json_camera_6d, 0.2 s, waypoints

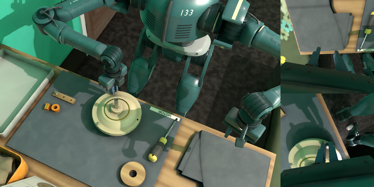R -107 -15 1238, -5 54 84, 63 -64 44, 10. L 310 149 1011, -4 55 84, -77 -55 32, 40. Base. Camera 1104, 4 -55 -83
{"right": {"position": [-0.107, -0.015, 1.238], "rotation": [-0.774, -0.551, 0.311, 0.631, -0.637, 0.443], "gripper": 0.010}, "left": {"position": [0.310, 0.149, 1.011], "rotation": [-0.636, 0.631, -0.444, -0.771, -0.549, 0.323], "gripper": 0.040}, "base": [0.000, 0.000, 0.000]}

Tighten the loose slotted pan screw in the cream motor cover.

{"right": {"position": [-0.105, -0.016, 1.239], "rotation": [-0.437, -0.767, 0.470, 0.899, -0.348, 0.267], "gripper": 0.008}, "left": {"position": [0.310, 0.149, 1.011], "rotation": [-0.636, 0.631, -0.444, -0.771, -0.549, 0.322], "gripper": 0.040}, "base": [0.000, 0.000, 0.000]}
